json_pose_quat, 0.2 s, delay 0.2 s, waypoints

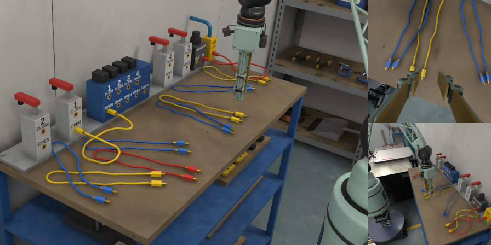R 586 -340 93, 0 -2 -100, 27 -96 2, 49. Base. Camera -28 1145 823, 42 -77 -48, -85 -52 9
{"arm": {"position": [0.586, -0.340, 0.093], "rotation": [0.010, 0.991, 0.136, 0.001], "gripper": 0.049}, "base": [0.000, 0.000, 0.000]}

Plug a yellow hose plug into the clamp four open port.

{"arm": {"position": [0.576, -0.324, 0.070], "rotation": [0.001, 0.998, 0.067, 0.001]}, "base": [0.000, 0.000, 0.001]}
